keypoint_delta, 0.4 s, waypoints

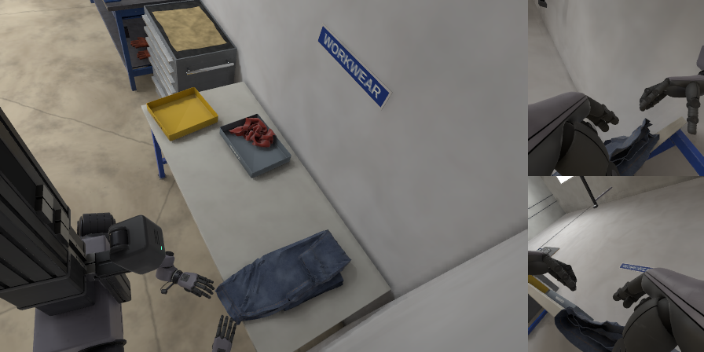R 63 1598 280, 16 47 87, 8 -88 46, 96, tips 15 -9 124, 26 102 126, 5 102 125, -16 102 122, -38 96 106. L -31 1613 419, 80 48 -35, -45 88 18, 96, tips 15 8 124, 26 -102 125, 5 -102 125, -16 -102 121, -39 -98 105. Base. Camera 2415, 13 81 57, 99 -16 0

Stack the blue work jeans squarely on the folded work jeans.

Rt500500500i499500500m500500500r500500500l499503498 L551531524532470486499454500t500501499i500500500m500500500r500500501l500499499 B500500500
